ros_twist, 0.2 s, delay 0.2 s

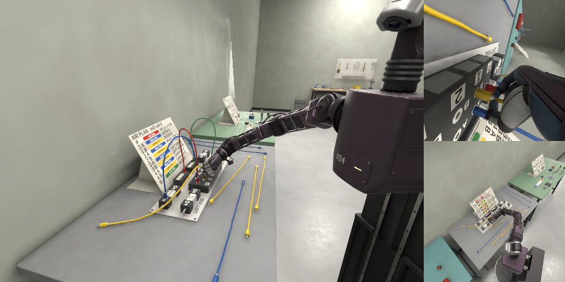R 464 -471 71, 83 -7 -55, 9 100 0, 0, tips 14 33 89, 16 46 91, 6 37 53, -8 37 47, -19 35 43. Base. Camera 499 452 541, -8 -95 -31, -100 8 2

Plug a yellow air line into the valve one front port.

twist: {linear: {x: 0.002, y: 0.000, z: 0.014}, angular: {x: 0.00, y: 0.00, z: 0.00}}
gripper: {position: 0.002}
thumb: {thumb_x: -0.015, thumb_y: -0.121, thumb_z: 0.066}
index: {index_x: -0.025, index_y: 0.125, index_z: 0.061}
middle: {middle_x: -0.005, middle_y: -0.010, middle_z: 0.027}
ring: {ring_x: 0.000, ring_y: -0.006, ring_z: 0.031}
little: {little_x: 0.004, little_y: -0.010, little_z: 0.019}
cmd_vel: {linear: {x: 0.000, y: 0.000}, angular: {z: 0.00}}
